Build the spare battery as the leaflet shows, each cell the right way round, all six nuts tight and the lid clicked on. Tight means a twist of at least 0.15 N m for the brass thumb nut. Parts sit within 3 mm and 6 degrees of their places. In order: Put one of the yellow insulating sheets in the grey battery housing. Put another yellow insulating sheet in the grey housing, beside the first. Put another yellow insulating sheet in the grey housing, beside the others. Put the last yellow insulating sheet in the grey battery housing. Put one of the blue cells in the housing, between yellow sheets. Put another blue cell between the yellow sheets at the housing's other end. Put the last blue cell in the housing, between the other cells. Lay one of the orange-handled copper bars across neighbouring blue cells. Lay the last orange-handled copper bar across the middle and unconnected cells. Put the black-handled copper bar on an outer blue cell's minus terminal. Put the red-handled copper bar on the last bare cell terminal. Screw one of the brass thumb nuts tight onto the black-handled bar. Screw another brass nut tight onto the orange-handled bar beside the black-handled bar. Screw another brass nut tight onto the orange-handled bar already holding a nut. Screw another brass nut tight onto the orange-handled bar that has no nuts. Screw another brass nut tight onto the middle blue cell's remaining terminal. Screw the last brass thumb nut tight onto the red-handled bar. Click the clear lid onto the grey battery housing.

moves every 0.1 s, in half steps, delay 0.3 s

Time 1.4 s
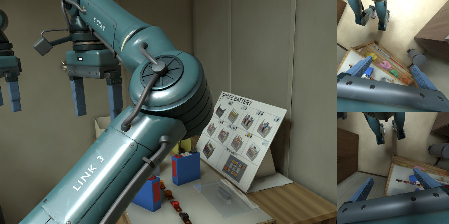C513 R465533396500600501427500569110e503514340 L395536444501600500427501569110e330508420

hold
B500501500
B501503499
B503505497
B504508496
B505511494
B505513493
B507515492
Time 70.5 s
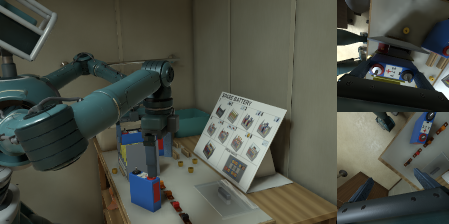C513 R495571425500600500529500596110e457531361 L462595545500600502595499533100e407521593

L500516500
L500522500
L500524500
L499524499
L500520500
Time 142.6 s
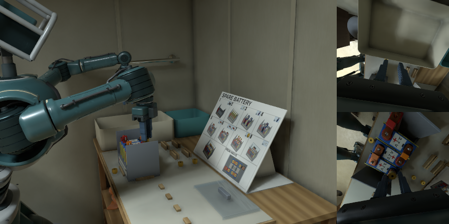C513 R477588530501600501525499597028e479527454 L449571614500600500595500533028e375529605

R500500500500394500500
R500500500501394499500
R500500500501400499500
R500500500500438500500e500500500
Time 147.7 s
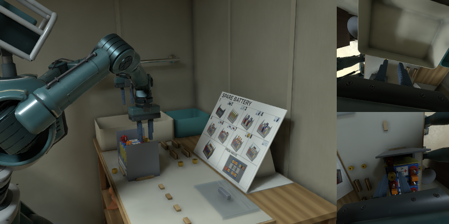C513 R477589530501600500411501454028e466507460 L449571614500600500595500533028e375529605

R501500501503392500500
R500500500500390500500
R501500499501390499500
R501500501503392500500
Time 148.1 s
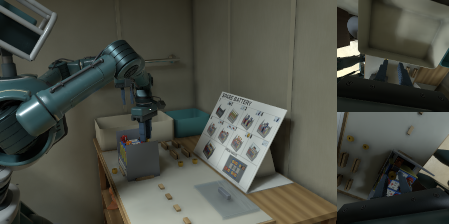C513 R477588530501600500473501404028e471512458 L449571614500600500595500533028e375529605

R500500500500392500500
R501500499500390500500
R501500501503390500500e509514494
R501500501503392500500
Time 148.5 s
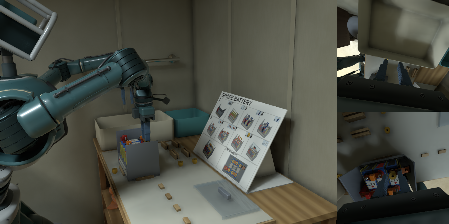C513 R477588530501600500554500416028e474517456 L449571614500600500595500533028e375529605

R500500500501392499500
R500500500500390500500
R500500500500392500500
R503500500501392499500
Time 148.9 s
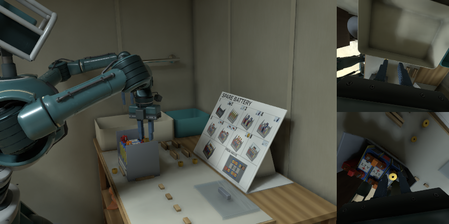C513 R477588530501600501596499473028e476520455 L449571614500600500595500533028e375529605

R501500501501390499500
R500500500500390500500
R500500500500392500500
R500500500500392500500e503510500
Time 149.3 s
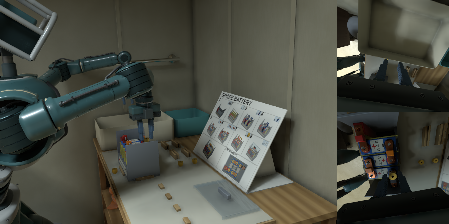C513 R477588530501600501579498562028e478525454 L449571614500600500595500533028e375529605

R500500500500390500500
R500500500501390499500
R503500500501392499500
R500500500500392500500
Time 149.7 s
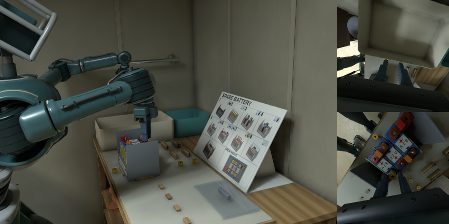C513 R477588530501600500507499600028e479528454 L449571614500600500595500533028e375529605

R500500500499390499500
R500500500500398497500
R501500501500438500500
hold
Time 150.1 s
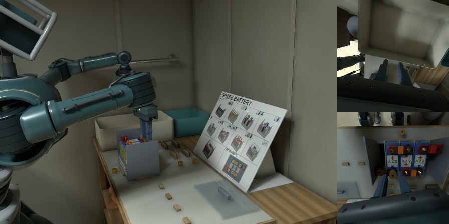C513 R477588530501600501430500572028e480531454 L449571614500600500595500533028e375529605

R500500500500498500500
R499500499500500500472
hold
R500500500
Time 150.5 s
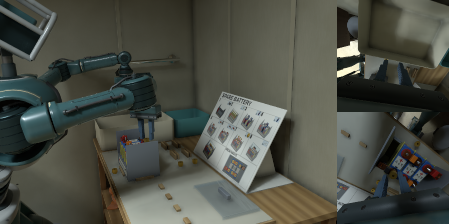C513 R477588530501600500409501541028e480532454 L449571614500600500595500533028e375529605

hold
hold
hold
R503500500500546500500e497486500
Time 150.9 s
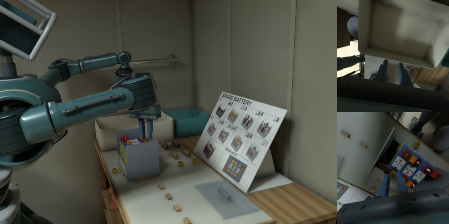C513 R477588530501600500409501540019e480532454 L449571614500600500595500533028e375529605

R501502499500594500500
R500502500500610500500
R500502500500608500500
R500502500500608500500
R500502500500610500500
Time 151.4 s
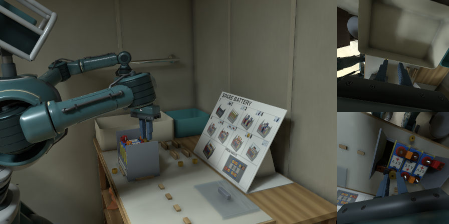C513 R477588530501600501428500569019e480530454 L449571614500600500595500533028e375529605

R500502500499608501500
R499502501500608500500
R499502501500610500500e494482503
R499502501500610500500
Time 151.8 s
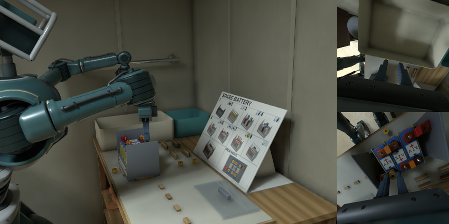C513 R477588530501600500513499599019e479527454 L449571614500600500595500533028e375529605

R499502501500610500500
R499504501500608500500
R499504501500610500500
R499504501500610500500e490480504
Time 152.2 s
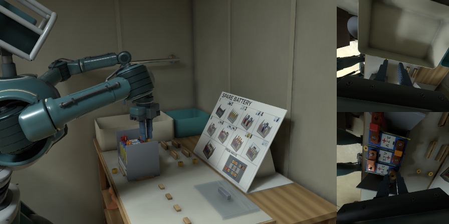C513 R477588530502600500583499556019e478524455 L449571614500600500595500533028e375529605

R499504501501608501500
R499504501499608501500
R499504501499610501500
R499504501500610500500
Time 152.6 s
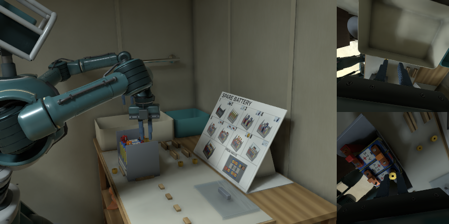C513 R477588530502600500597498476019e476520455 L449571614500600500594500533028e375529605

R499504501500608500500e487478507
R499506501499608501500
R500506500499610501500
R499506499497610500500
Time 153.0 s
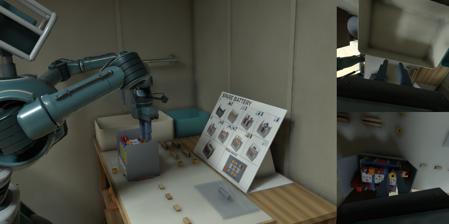C513 R477588530501600501548500412019e474515456 L449571614500600500595500533028e375529605

R499506499497608500500
R499506499497610500500
R497506497496610501500e476476515
R497508497496600501515
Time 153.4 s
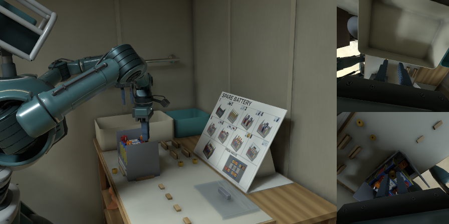C513 R477588530501600501477501403019e471512458 L449571614500600500595500533028e375529605

R496508496497562503509
R496506496499522501500
hold
hold
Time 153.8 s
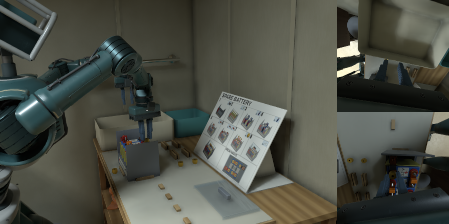C513 R477588530502600501413502450019e466507460 L449571614500600500595500533028e375529605

hold
R501500501500452500500
R501498501500406500500
R501498501501392501500
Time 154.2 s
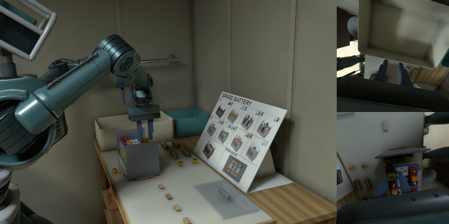C513 R477589530501600500409501459028e466506460 L449571614500600500595500533028e375529605

R500498500501392501500
R501498499503390500500
R500498500501390499500
R501500501501392499500
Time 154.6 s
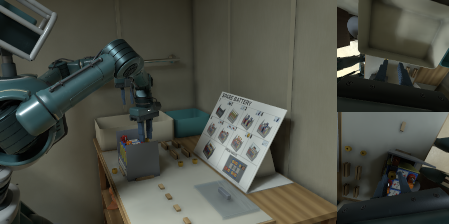C513 R477589530501600500453500412028e471511458 L449571614500600500595500533028e375529605

R501500501500392500500
R500500500501390501500
R500500500503390500500e510516493
R501500499501392499500
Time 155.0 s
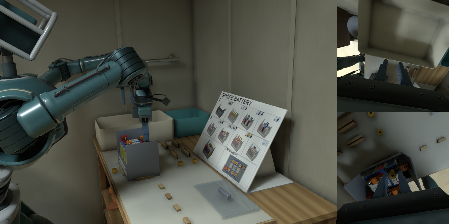C513 R477588530501600500534500406028e474516457 L449571614500600500595500533028e375529605

R500500500500390500500
R501500501500392500500
R501500501501392499500
R500498500503390500500
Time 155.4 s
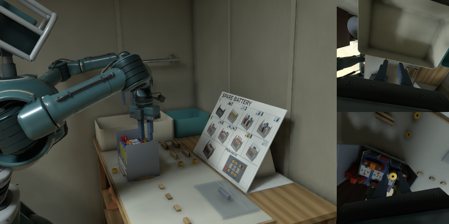C513 R477588530501600500593499463028e476521455 L449571614500600500595500533028e375529605

R500500500500392500500
R503500500500392500500e503510500
R500500500500390500500
R500500500501390499500
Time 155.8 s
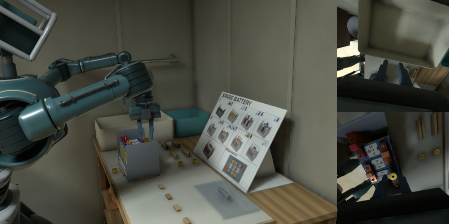C513 R477588530501600501594499535028e478524455 L449571614500600500595500533028e375529605

R500500500500392500500
R503500500500392500500
R501500501500392500500
R500502500501390499500
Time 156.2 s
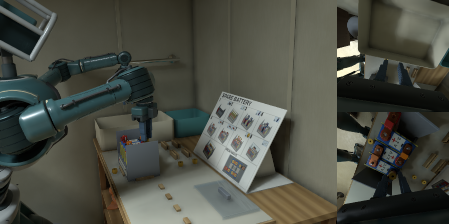C513 R477588530501600501527499596028e479528454 L449571614500600500595500533028e375529605

R500500500501390499500
R500500500499392499500
R500502500499400499500e500504503
R500502500500438500500
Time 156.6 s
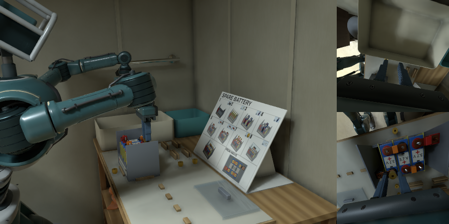C513 R477588530501600501456500590028e480530454 L449571614500600500595500533028e375529605

R500500500500478500500
R500500500
R500500500500500500472
hold
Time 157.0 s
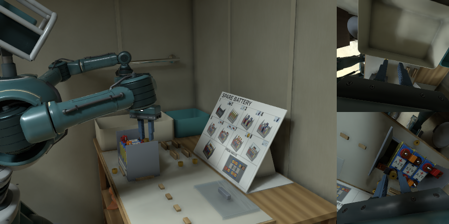C513 R477589530501600500409501541028e480532454 L449571614500600500595500533028e375529605

hold
hold
hold
hold
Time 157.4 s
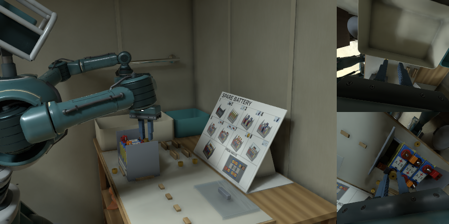C513 R477589530501600500409501541020e480532454 L449571614500600500595500533028e375529605

R503500500500546500500
R501500499500594500500
R500500500500610500500
R500500500500608500500
R500500500500608500500
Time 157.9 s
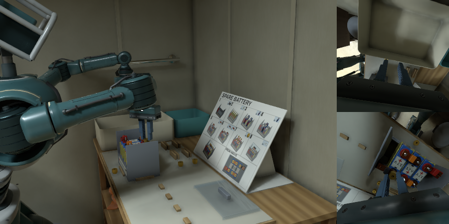C513 R477589530501600501421501562019e480531454 L449571614500600500595500533028e375529605

R497500500500610500500e494480503
R497502500501610501500
R497502500501608501500
R499502501499608501500
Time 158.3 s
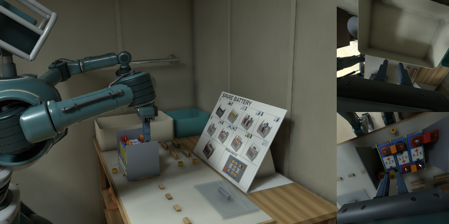C513 R477589530502600500493500600019e479528454 L449571614500600500595500533028e375529605

R499502501499610501500
R499502501500608500500
R499502501500608500500
R499502501500610500500e491480503
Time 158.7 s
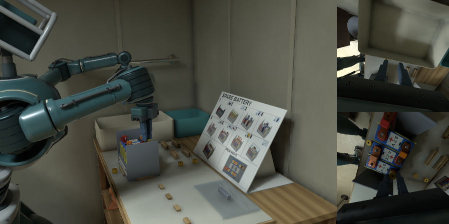C513 R477589530501600500569499572019e478525455 L449571614500600500595500533028e375529605

R499502501500610500500
R499502501500610500500
R499504501500610500500
R499504501499610501500
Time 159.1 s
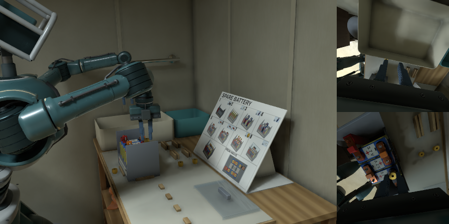C513 R477589530502600500600498497019e477521455 L449571614500600500595500533028e375529605

R500504500499608501500e489478506
R500504500500608500500
R500504500500608500500
R500504500497610500500
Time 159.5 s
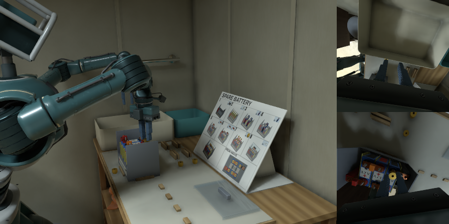C513 R477589530501600500564499423019e475517456 L449571614500600500595500533028e375529605

R499504499497610500500
R499506499497608500500
R499506499497610500500
R497506497496610501500
